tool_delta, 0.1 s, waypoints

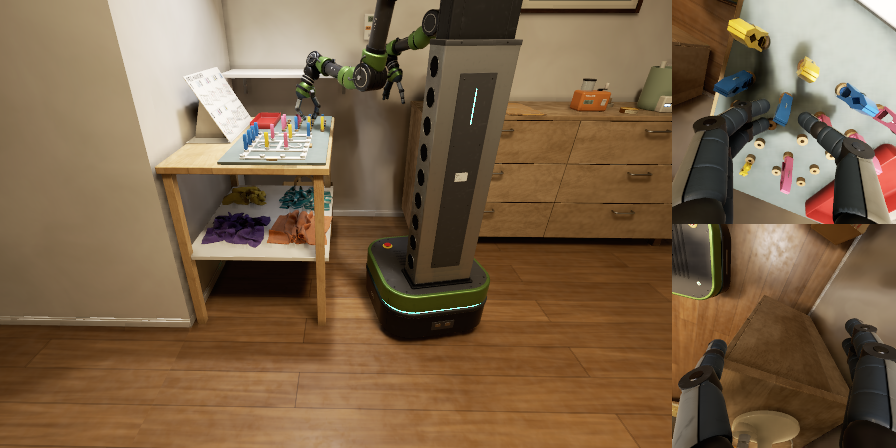R 307 321 1967, 6 100 3, -50 0 86, 126, tips 0 -75 146, 12 74 147, -12 74 147. L -126 359 1713, 10 99 3, -92 11 -37, 31, tips 0 24 145, 12 -24 147, -12 -23 147. Base. Camera 1188, 0 48 88, 100 0 0

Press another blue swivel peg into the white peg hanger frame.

R500500500500500501500 L500500504500500499499t500500501i500500500m500500500 B501500500
